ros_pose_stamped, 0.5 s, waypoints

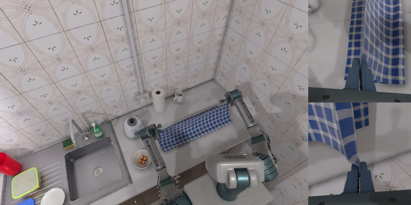R 630 -592 1040, 34 -29 -90, 94 0 35, 2. L 631 37 1041, 25 -61 -75, -95 0 -32, 2. Camera -10 277 2236, 60 -20 -77, -41 -91 -8
right_pose: {position: {x: 0.6298, y: -0.5924, z: 1.0402}, orientation: {x: 0.708, y: 0.669, z: 0.025, w: 0.225}}
right_gripper: {position: 0.0020}
left_pose: {position: {x: 0.6314, y: 0.0373, z: 1.0410}, orientation: {x: 0.624, y: -0.698, z: 0.332, w: 0.117}}
left_gripper: {position: 0.0020}

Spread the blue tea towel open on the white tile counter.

right_pose: {position: {x: 0.5589, y: -0.5910, z: 1.0823}, orientation: {x: 0.709, y: 0.642, z: 0.008, w: 0.292}}
right_gripper: {position: 0.0033}
left_pose: {position: {x: 0.5617, y: 0.0379, z: 1.0831}, orientation: {x: 0.568, y: -0.697, z: 0.419, w: 0.128}}
left_gripper: {position: 0.0000}
